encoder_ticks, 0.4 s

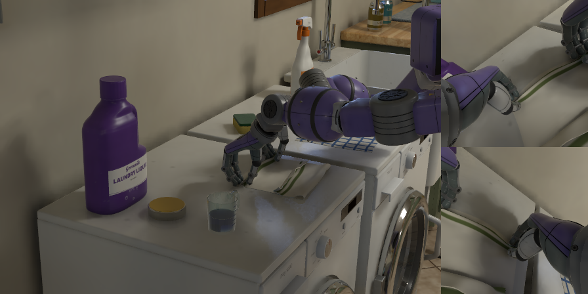R joints 21 42 10 124 17 -96 55, 417 -406 865, -1 2 -100, 69 -72 -2, 9, tips 15 34 124, 21 58 125, 4 58 125, -12 58 122. L joints 102 -21 -94 43 -114 47 -154, 535 -278 864, -5 -2 -100, -70 72 2, 10, tips 14 -34 124, 21 -60 124, 4 -58 124, -13 -56 122. Torso joints 421. Camera 1045 1272 1545, -26 -90 -35, -96 27 1
2292,2526,2160,3460,2236,954,2669,9,15,34,124,21,58,125,4,58,125,-12,58,122,3208,1814,983,2542,756,2582,299,10,14,-34,124,21,-60,124,4,-58,124,-13,-56,122,421

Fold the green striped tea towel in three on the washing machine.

2286,2521,2155,3461,2234,951,2672,0,15,39,125,21,52,126,4,52,125,-12,50,122,3203,1824,976,2557,752,2587,309,0,15,-41,124,21,-54,125,4,-53,125,-13,-47,122,421
